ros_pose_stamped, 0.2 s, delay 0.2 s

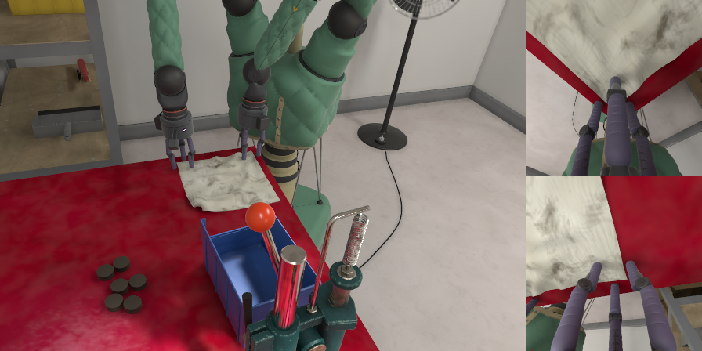R 512 -101 734, 0 10 -99, 87 -49 -5, 43. L 372 37 734, 11 0 -99, 50 -86 5, 45. Camera 1326 480 1442, -74 -30 -60, -42 90 7
right_pose: {position: {x: 0.5115, y: -0.1012, z: 0.7342}, orientation: {x: -0.863, y: -0.503, z: -0.025, w: 0.043}}
right_gripper: {position: 0.0426}
left_pose: {position: {x: 0.3725, y: 0.0367, z: 0.7343}, orientation: {x: 0.964, y: 0.262, z: 0.053, w: 0.012}}
left_gripper: {position: 0.0448}

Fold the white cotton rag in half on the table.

right_pose: {position: {x: 0.5116, y: -0.1008, z: 0.7297}, orientation: {x: -0.861, y: -0.506, z: -0.023, w: 0.043}}
right_gripper: {position: 0.0086}
left_pose: {position: {x: 0.3726, y: 0.0366, z: 0.7300}, orientation: {x: 0.962, y: 0.268, z: 0.053, w: 0.013}}
left_gripper: {position: 0.0000}
